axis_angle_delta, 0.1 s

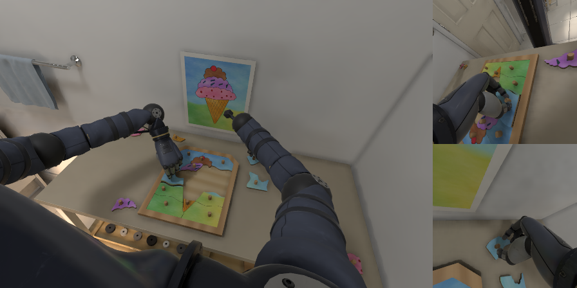R 695 -193 48, 0 -1 -100, 76 -65 0, 11, tips 15 28 124, 16 65 125, 6 44 74, -10 40 66, -21 39 59. L 500 97 39, 1 -3 -100, 71 70 -1, 2, tips 15 -34 124, 16 -56 125, 7 -45 62, -10 -42 56, -22 -42 51. Base. Camera 62 -170 656, 71 16 -68, 25 -97 4

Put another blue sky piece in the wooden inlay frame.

right position: 0.0 0.0 0.0; gripper: 1.1; thumb: 0.0 0.0 0.0; index: 0.0 -0.1 0.0; middle: 0.0 0.0 0.0; ring: 0.0 0.0 0.0; little: 0.0 0.0 0.0
left position: 0.0 0.0 -0.1; gripper: 0.0; thumb: 0.1 -0.8 -0.2; index: 0.1 0.8 -0.3; middle: 0.0 0.1 0.1; ring: 0.0 0.0 0.0; little: 0.0 0.0 0.0
base: 0.0 0.0 0.0
